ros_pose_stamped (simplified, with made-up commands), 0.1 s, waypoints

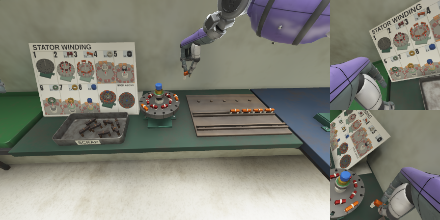R 646 -108 193, 1 1 -100, 80 60 1, 0, tips 15 35 124, 16 57 125, 7 44 64, -10 42 57. L 495 418 204, 0 0 -100, -91 -42 0, 21, tips 15 -22 124, 15 -71 125, 6 -43 74, -10 -40 66. Base. Head -3 41. Camera 202 -4 385, 75 -3 -66, -4 -100 0
right_pose: {position: {x: 0.6462, y: -0.1076, z: 0.1932}, orientation: {x: 0.446, y: 0.895, z: 0.006, w: 0.003}}
right_gripper: {position: 0.0001}
right_thumb: {thumb_x: 0.0151, thumb_y: 0.0355, thumb_z: 0.1238}
right_index: {index_x: 0.0162, index_y: 0.0568, index_z: 0.1254}
right_middle: {middle_x: 0.0065, middle_y: 0.0444, middle_z: 0.0639}
right_ring: {ring_x: -0.0101, ring_y: 0.0416, ring_z: 0.0568}
left_pose: {position: {x: 0.4947, y: 0.4178, z: 0.2040}, orientation: {x: 0.844, y: -0.537, z: 0.000, w: 0.001}}
left_gripper: {position: 0.0206}
left_thumb: {thumb_x: 0.0152, thumb_y: -0.0217, thumb_z: 0.1241}
left_index: {index_x: 0.0154, index_y: -0.0714, index_z: 0.1250}
left_middle: {middle_x: 0.0060, middle_y: -0.0433, middle_z: 0.0742}
left_ring: {ring_x: -0.0097, ring_y: -0.0405, ring_z: 0.0656}
base: {forward: 0.0000, left: 0.0000, turn_left: 0.000}
head: {pan: -0.044, tilt: 0.716}

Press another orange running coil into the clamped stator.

right_pose: {position: {x: 0.6431, y: -0.0444, z: 0.2052}, orientation: {x: 0.342, y: 0.940, z: 0.009, w: 0.006}}
right_gripper: {position: 0.0010}
right_thumb: {thumb_x: 0.0176, thumb_y: 0.0513, thumb_z: 0.1180}
right_index: {index_x: 0.0189, index_y: 0.0408, index_z: 0.1192}
right_middle: {middle_x: 0.0065, middle_y: 0.0451, middle_z: 0.0624}
right_ring: {ring_x: -0.0101, ring_y: 0.0422, ring_z: 0.0563}
left_pose: {position: {x: 0.4946, y: 0.4180, z: 0.2039}, orientation: {x: 0.847, y: -0.532, z: 0.002, w: 0.001}}
left_gripper: {position: 0.0204}
left_thumb: {thumb_x: 0.0155, thumb_y: -0.0218, thumb_z: 0.1241}
left_index: {index_x: 0.0153, index_y: -0.0714, index_z: 0.1249}
left_middle: {middle_x: 0.0058, middle_y: -0.0436, middle_z: 0.0726}
left_ring: {ring_x: -0.0098, ring_y: -0.0413, ring_z: 0.0647}
base: {forward: 0.0005, left: 0.0003, turn_left: 0.001}
head: {pan: -0.057, tilt: 0.723}
